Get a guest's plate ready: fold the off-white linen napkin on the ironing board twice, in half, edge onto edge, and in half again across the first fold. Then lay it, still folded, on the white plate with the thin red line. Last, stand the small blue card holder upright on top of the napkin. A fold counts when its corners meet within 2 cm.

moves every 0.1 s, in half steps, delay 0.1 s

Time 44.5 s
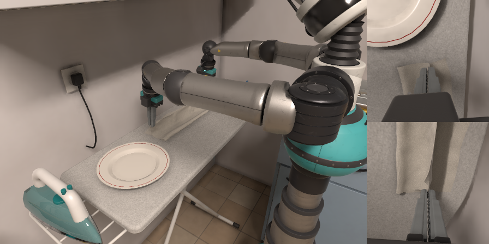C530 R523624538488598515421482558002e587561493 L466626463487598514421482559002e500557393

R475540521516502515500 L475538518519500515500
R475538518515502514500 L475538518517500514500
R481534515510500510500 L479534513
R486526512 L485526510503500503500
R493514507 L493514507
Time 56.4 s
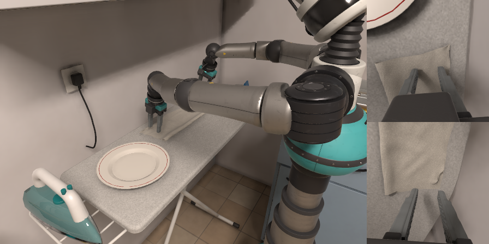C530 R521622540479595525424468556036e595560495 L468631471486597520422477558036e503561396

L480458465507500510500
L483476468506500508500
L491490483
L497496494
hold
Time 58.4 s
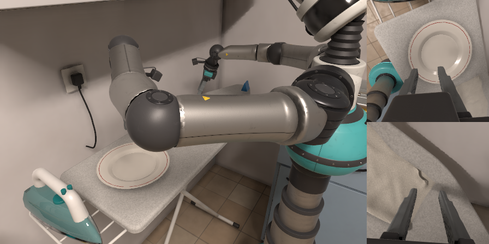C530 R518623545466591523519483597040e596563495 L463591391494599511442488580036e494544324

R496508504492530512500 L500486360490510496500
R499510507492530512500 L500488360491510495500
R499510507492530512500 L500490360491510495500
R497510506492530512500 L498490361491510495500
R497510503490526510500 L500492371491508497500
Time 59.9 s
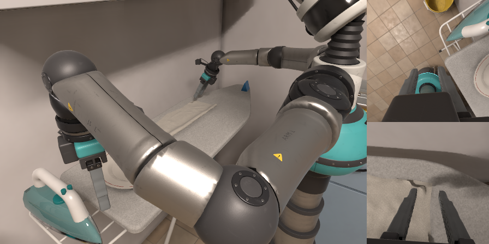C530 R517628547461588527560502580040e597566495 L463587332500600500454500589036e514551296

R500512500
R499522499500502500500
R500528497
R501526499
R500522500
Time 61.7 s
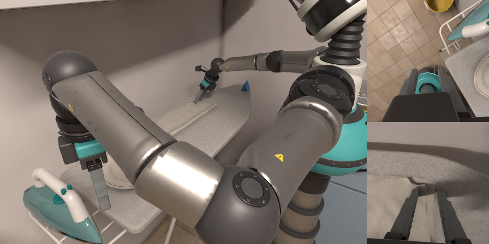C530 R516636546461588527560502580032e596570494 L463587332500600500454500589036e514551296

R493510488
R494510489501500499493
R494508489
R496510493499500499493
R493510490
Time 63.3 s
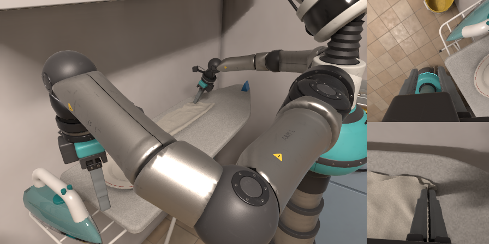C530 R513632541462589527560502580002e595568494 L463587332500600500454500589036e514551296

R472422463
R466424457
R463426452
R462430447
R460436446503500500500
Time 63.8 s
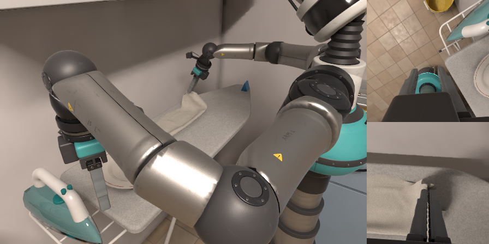C530 R504612530462588527561502580002e592559495 L463587332500600500454500589036e514551296

R454444441506500500500
R451454435506500500500
R450462431507498498500
R450476431508498500500
R448496430508500500500
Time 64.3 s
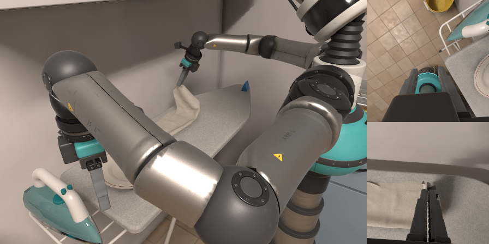C530 R492599513462587531560497580002e581554491 L463587332500600500454500589036e514551296

R448516430508500500500
R450534431507500498500
R454548435507500498500
R456554439508498500500
R459558442508498500500
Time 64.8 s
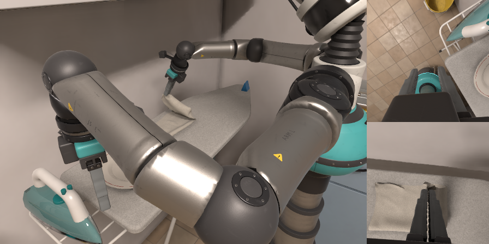C530 R478606494463585538560491579002e566558481 L463587332500600500454500589036e514551296

R460560446507500501500
R466556454507500501500
R475546465506498500500
R485530478
R495514490
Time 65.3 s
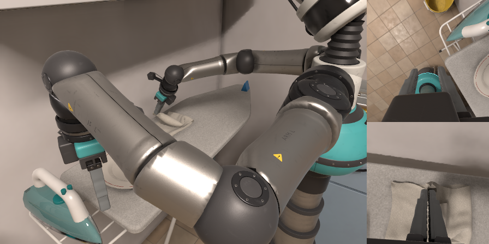C530 R469620482463583543559486579002e557565471 L463587332500600500454500589036e514551296

hold
R500500500
hold
R491504492
R479512478
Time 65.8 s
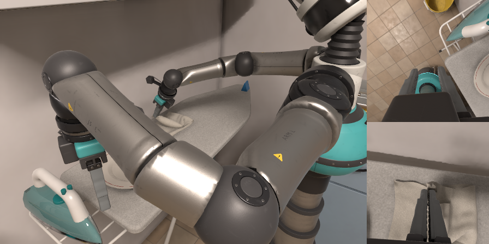C530 R469621481463583542559486579002e557565470 L463587332500600500454500589036e514551296

R472526468
R474538470
R479542475
R485540481
R491530486
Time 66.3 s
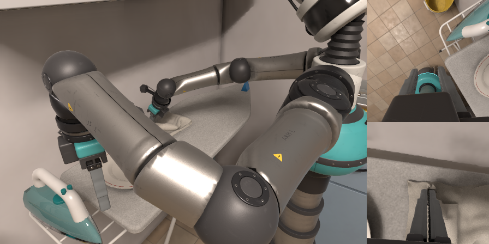C530 R462630474463583542559486579002e550570459 L463587332500600500454500589036e514551296

R496514493
hold
hold
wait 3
R500500500500502500522
hold
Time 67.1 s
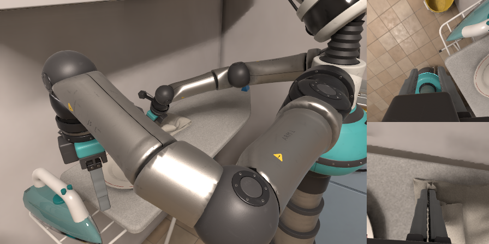C530 R461633473463583543559486579006e550571457 L463587332500600500454500589036e514551296

R500500500
hold
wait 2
R499500499
R490504485495500506500
R478508468488500510500
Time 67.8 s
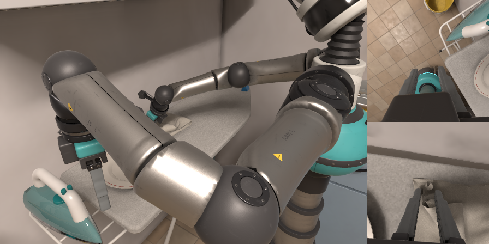C530 R461633473463583542560486579024e549571457 L463587332500600500454500589036e514551296

R473508461489500509500
R472504463
R476496470
R484488476
R497472489
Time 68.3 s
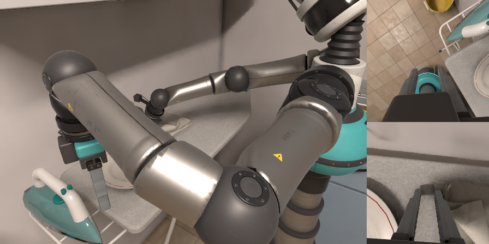C530 R455633464459583537560494580024e545571447 L463587332500600500454500589036e514551296

R510462498
R520460505
R527464506
R529468508
R529476508
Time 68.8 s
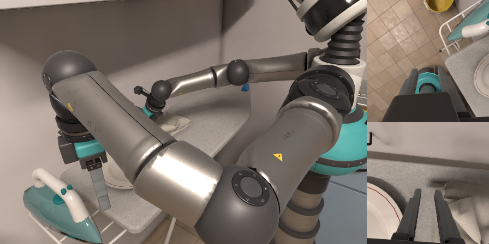C530 R459624463458583538560494580024e550567459 L463587332500600500454500589036e514551296

R517486505
R507496501
hold
hold
R512500517493498493508
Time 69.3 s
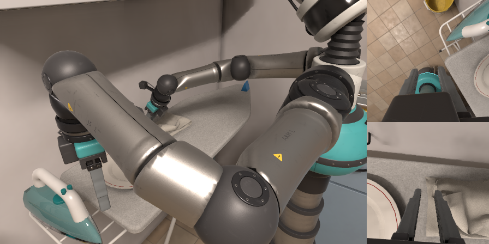C530 R462621464458583537560494580024e551566462 L463587332500600500454500589036e514551296

R525500532487494485500
R534502546482492481500
R537506548481492479500
R538512550479492478500
R537516548479492478500
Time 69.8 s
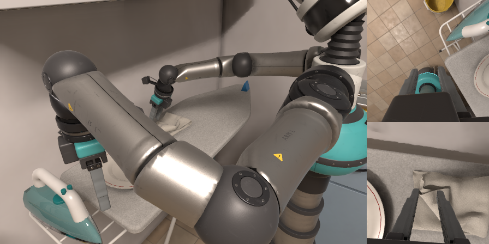C530 R470622474470593523555497584032e555565468 L463587332500600500454500589036e514551296

R532518541482492481500
R525516532487494485500
R515508517494496492500
hold
hold
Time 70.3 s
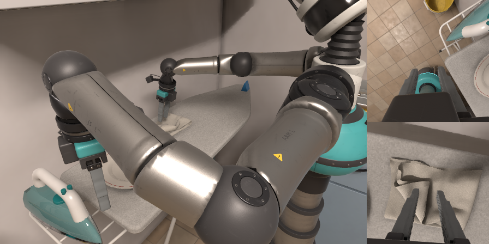C530 R476626482482598510550500587032e555564468 L463587332500600500454500589036e514551296

hold
R499502501
R497512500
R499522499
R499526499
R499526499
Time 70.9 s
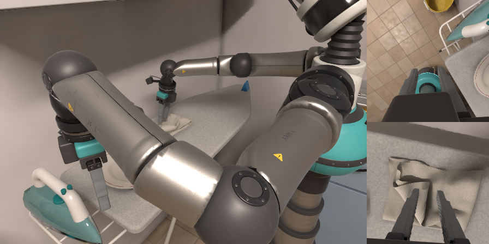C530 R476629482482598511550500587032e554566466 L463587332500600500454500589036e514551296

R499522499
R500516500
R500510500
R500506500
hold
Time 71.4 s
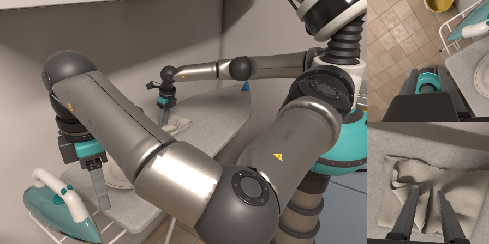C530 R476633482482598511550500587032e553568465 L463587332500600500454500589036e514551296

R500502500
R500502500
R500504500
hold
R500502500
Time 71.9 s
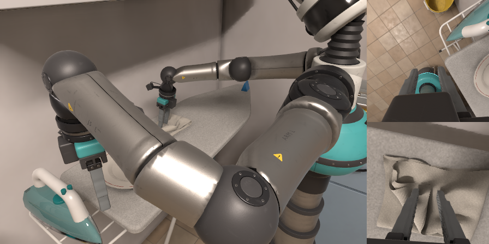C530 R476634482482598511550500587032e553568464 L463587332500600500454500589036e514551296

R500502500
hold
hold
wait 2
R500502500
R500504500
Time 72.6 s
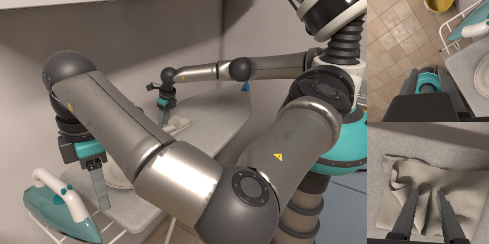C530 R476635482482598511550500587032e553568464 L463587332500600500454500589036e514551296

R500504500
R500502500
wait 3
R500502500
hold
R500504500
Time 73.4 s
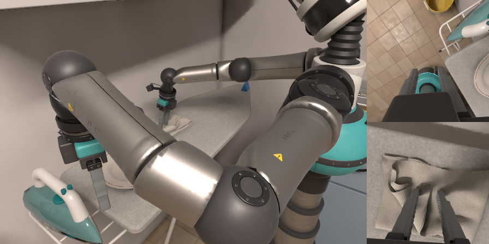C530 R476635482482598511550500587032e553569464 L463587332500600500454500589036e514551296

R500504500
hold
hold
hold
R500502500
R500504500
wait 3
R499504499500502500493
R496504493
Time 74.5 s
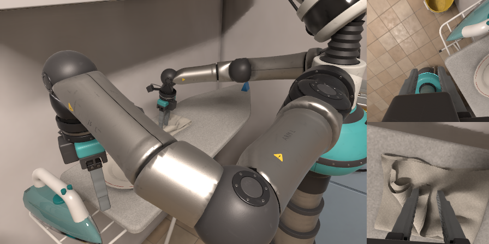C530 R476636482481598511550500586030e553569464 L463587332500600500454500589036e514551296

R494504489501500499500
R494502492501500499493
R495504490
R496504493500500500493
R496504493
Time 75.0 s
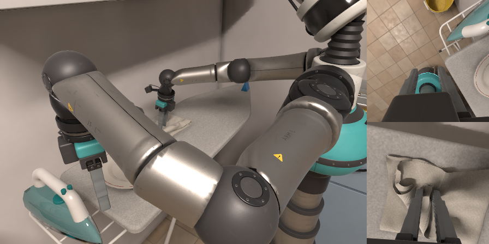C530 R474636480482598511550500586011e551568461 L463587332500600500454500589036e514551296

R497502494500500500496
R497502494
R500504497500500500497
hold
hold
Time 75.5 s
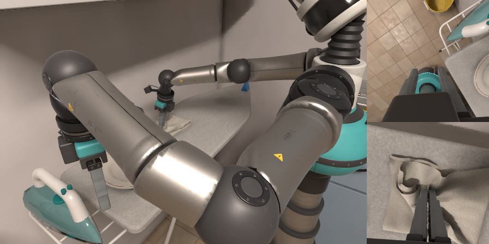C530 R474636479482598511550500586002e551568461 L463587332500600500454500589036e514551296

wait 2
R498492493499490499500
R500482489499480499500
R500476489499472499500
R502478489497468497500
R502482486497468497500
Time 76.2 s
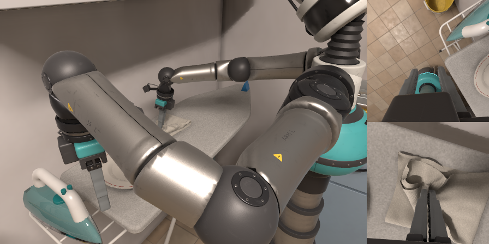C530 R474632477481598507536500593002e552567463 L463587332500600500454500589036e514551296

R501484484499472499500
R501490490500482500500
hold
hold
R500500500
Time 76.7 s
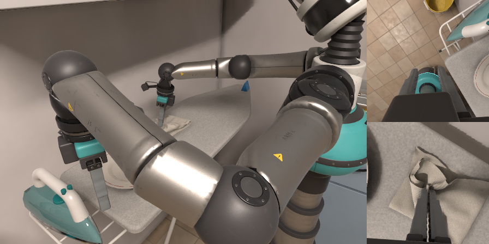C530 R474630475481598504520500598002e553566464 L463587332500600500454500589036e514551296

hold
R499500501500502500500
R499506507500510500500
R498510511499520501500
R499514513499526501500
R500514511500526503500
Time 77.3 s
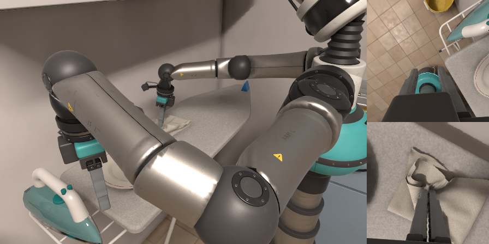C530 R474631476481598505530501595002e552566463 L463587332500600500454500589036e514551296

R499514510500526503500
R499514510500524503500
R500516508500520500500
R500518506500514500500
hold
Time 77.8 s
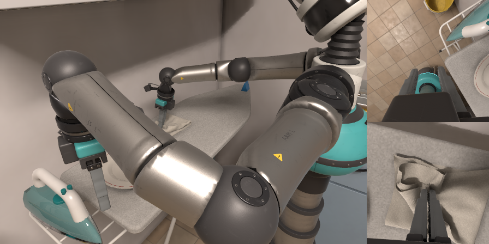C530 R474635479481598508549502587002e551568461 L463587332500600500454500589036e514551296

R500504503
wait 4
R500502500
hold
hold
R503502506500500500536
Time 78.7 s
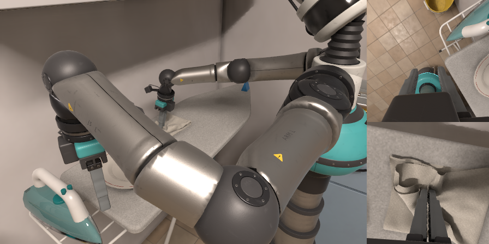C530 R474636479481598509551502586002e551568461 L463587332500600500454500589036e514551296

R509502514
R512502519
R510502518
R506502511
R503502506
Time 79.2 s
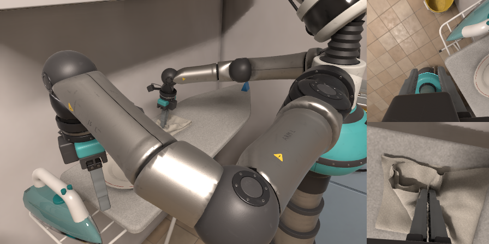C530 R476636483481598509551502586008e554569465 L463587332500600500454500589036e514551296

hold
hold
R499502499
hold
hold
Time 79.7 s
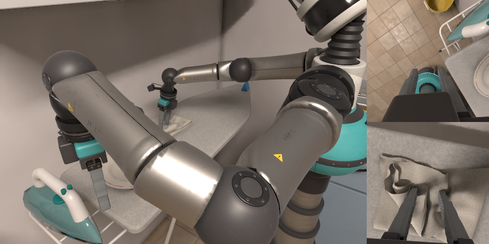C530 R476636483481598509551502586038e554569465 L463587332500600500454500589036e514551296

R500488500
R500476500
R499470501
R500472500
R499482499
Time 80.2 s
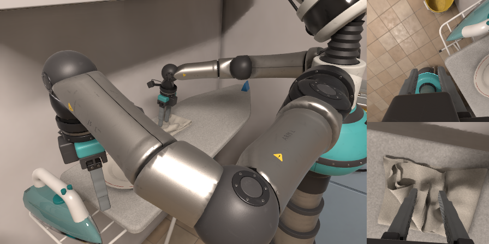C530 R476630483481598509551502586038e554566467 L463587332500600500454500589036e514551296

hold
hold
R498502496497504503488
R500506494496508507500
R501508493495510509500
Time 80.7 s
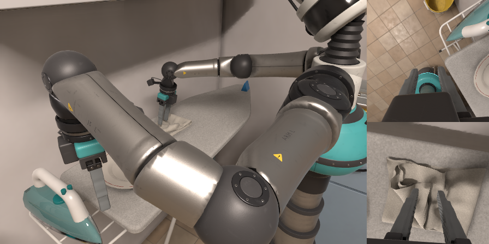C530 R476630482479597508553505585026e556567469 L463587332500600500454500589036e514551296

R501508493495510509500
R501512493495508506500
R501516493496506504500
R500518494
R500518497
